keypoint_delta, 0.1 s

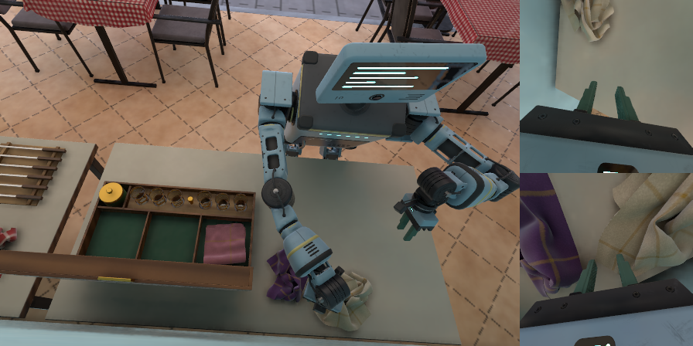R 251 994 85, 2 100 -4, 92 -4 -40, 36. L 517 823 275, -2 94 -34, -4 34 94, 34. Base. Camera 1022, 5 86 50, 100 -6 0

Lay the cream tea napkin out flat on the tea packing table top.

R500501502502500506495500494 L500500500 B500500500
